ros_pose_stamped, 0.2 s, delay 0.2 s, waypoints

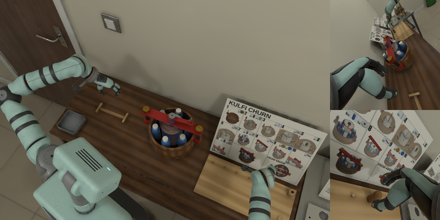R 607 -418 105, -1 5 -100, 96 -27 -2, 51, tips 13 8 104, 18 70 105, 3 71 105. L 449 294 293, 0 1 -100, -58 82 0, 46, tips 13 -10 105, 17 -68 105, 3 -69 105. Base. Camera 64 -359 1352, 38 33 -86, 61 -79 -4
right_pose: {position: {x: 0.6072, y: -0.4182, z: 0.1045}, orientation: {x: -0.797, y: -0.603, z: -0.012, w: 0.023}}
right_gripper: {position: 0.0506}
right_thumb: {thumb_x: 0.0130, thumb_y: 0.0076, thumb_z: 0.1041}
right_index: {index_x: 0.0179, index_y: 0.0704, index_z: 0.1055}
right_middle: {middle_x: 0.0034, middle_y: 0.0712, middle_z: 0.1048}
left_pose: {position: {x: 0.4492, y: 0.2944, z: 0.2926}, orientation: {x: -0.304, y: 0.953, z: 0.002, w: 0.002}}
left_gripper: {position: 0.0457}
left_thumb: {thumb_x: 0.0130, thumb_y: -0.0103, thumb_z: 0.1045}
left_index: {index_x: 0.0174, index_y: -0.0683, index_z: 0.1051}
left_middle: {middle_x: 0.0032, middle_y: -0.0688, middle_z: 0.1052}
base: {forward: 0.0000, left: 0.0000, turn_left: 0.000}

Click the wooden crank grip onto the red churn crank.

right_pose: {position: {x: 0.6097, y: -0.4325, z: 0.0986}, orientation: {x: -0.806, y: -0.592, z: 0.001, w: 0.000}}
right_gripper: {position: 0.0508}
right_thumb: {thumb_x: 0.0130, thumb_y: 0.0077, thumb_z: 0.1038}
right_index: {index_x: 0.0179, index_y: 0.0711, index_z: 0.1047}
right_middle: {middle_x: 0.0035, middle_y: 0.0713, middle_z: 0.1049}
left_pose: {position: {x: 0.4493, y: 0.2947, z: 0.2926}, orientation: {x: -0.304, y: 0.953, z: 0.002, w: 0.001}}
left_gripper: {position: 0.0453}
left_thumb: {thumb_x: 0.0136, thumb_y: -0.0110, thumb_z: 0.1047}
left_index: {index_x: 0.0177, index_y: -0.0674, index_z: 0.1050}
left_middle: {middle_x: 0.0030, middle_y: -0.0686, middle_z: 0.1052}
base: {forward: 0.0000, left: 0.0001, turn_left: 0.001}
